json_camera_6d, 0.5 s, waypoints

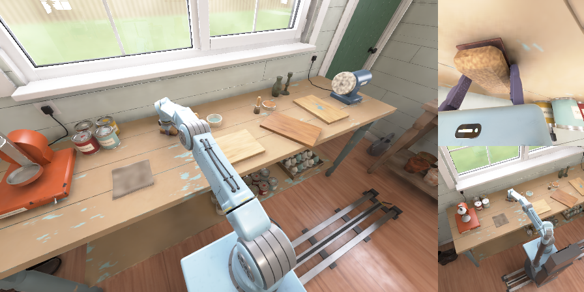R -302 -78 970, -17 58 80, -29 74 -60, 72. Base. Camera 1526, 0 -71 -70
{"arm": {"position": [-0.302, -0.078, 0.970], "rotation": [0.942, 0.333, -0.036, -0.286, 0.744, -0.605], "gripper": 0.072}, "base": [0.000, 0.000, 0.000]}

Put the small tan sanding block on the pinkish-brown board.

{"arm": {"position": [-0.302, -0.074, 0.974], "rotation": [0.942, 0.333, -0.036, -0.285, 0.743, -0.605], "gripper": 0.072}, "base": [0.000, 0.000, 0.000]}
